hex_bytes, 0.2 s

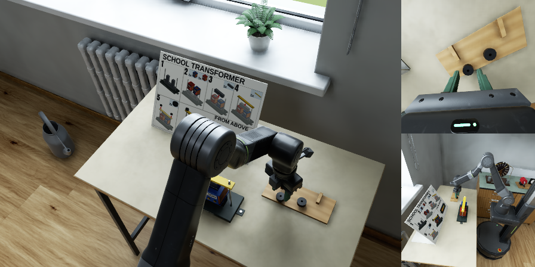R 153 1060 615, 0 100 0, 60 0 -80, 41. Base. Camera 1110, -8 77 64, 100 10 0

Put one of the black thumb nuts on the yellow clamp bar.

80F7FF8A0800800800A03800800800
